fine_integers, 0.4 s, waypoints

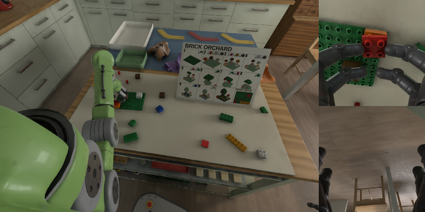R 306 -527 824, 3 -21 -98, 99 12 0, 126, tips 18 -74 147, 18 74 147, -18 74 147, -18 -74 147. L 478 450 904, 0 0 -100, -44 90 0, 25, tips 19 23 131, 18 -18 131, -18 -14 130, -18 14 129. Base. Head 24 52. Camera 101 30 1511, 56 25 -79, 40 -92 0
30609,-52743,82403,19706,22299,-2036,12610,1842,-7386,14667,1842,7368,14672,-1842,7369,14672,-1842,-7369,14672,47847,44964,90377,7044,-30590,38,2534,1893,2334,13085,1842,-1800,13097,-1842,-1401,12962,-1842,1448,12930,0,0,0,4110,9086

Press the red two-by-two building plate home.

30609,-52737,82404,19707,22301,-2048,12610,1842,-7381,14669,1842,7362,14675,-1842,7362,14675,-1842,-7362,14675,47883,44779,90971,5308,-31779,-495,2155,1887,2201,12976,1842,-1540,13010,-1842,-1389,12969,-1842,1435,12937,14,12,1,4129,9086
